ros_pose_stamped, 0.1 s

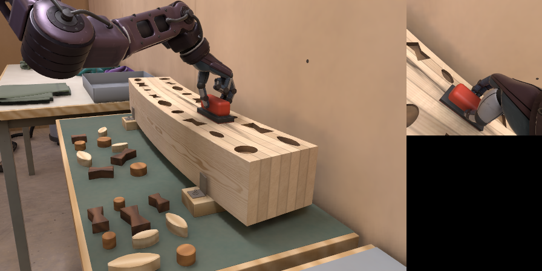R 440 -388 940, 1 0 -100, 91 -40 1, 26, tips 11 21 104, 20 58 105, 5 59 105, -8 36 47, -18 35 43. Base. Camera -178 -921 1126, 70 64 -31, 68 -73 1
pose: {position: {x: 0.4398, y: -0.3881, z: 0.9403}, orientation: {x: 0.838, y: 0.546, z: 0.002, w: 0.002}}
gripper: {position: 0.0256}
thumb: {thumb_x: 0.0114, thumb_y: 0.0206, thumb_z: 0.1039}
index: {index_x: 0.0203, index_y: 0.0585, index_z: 0.1052}
middle: {middle_x: 0.0052, middle_y: 0.0591, middle_z: 0.1046}
ring: {ring_x: -0.0081, ring_y: 0.0357, ring_z: 0.0468}
little: {little_x: -0.0184, little_y: 0.0353, little_z: 0.0430}
base: {forward: 0.0000, left: 0.0000, turn_left: 0.000}

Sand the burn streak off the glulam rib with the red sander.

pose: {position: {x: 0.4350, y: -0.3972, z: 0.9360}, orientation: {x: 0.837, y: 0.547, z: 0.000, w: -0.002}}
gripper: {position: 0.0108}
thumb: {thumb_x: 0.0153, thumb_y: 0.0566, thumb_z: 0.0869}
index: {index_x: 0.0178, index_y: 0.0388, index_z: 0.0984}
middle: {middle_x: 0.0045, middle_y: 0.0415, middle_z: 0.0976}
ring: {ring_x: -0.0081, ring_y: 0.0358, ring_z: 0.0465}
little: {little_x: -0.0181, little_y: 0.0353, little_z: 0.0430}
base: {forward: -0.0001, left: 0.0002, turn_left: 0.000}
